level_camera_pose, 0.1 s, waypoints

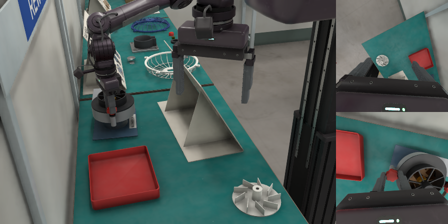R -218 606 1088, 0 100 0, -43 0 90, 34. L 67 306 596, 0 100 0, -94 0 34, 110. Base. Camera 1514, -2 50 86, 100 4 0
R445652522500600500457500590034 L517576399500600500406500534110 B500500500

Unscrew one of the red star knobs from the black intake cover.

R446652522500600500444500583048
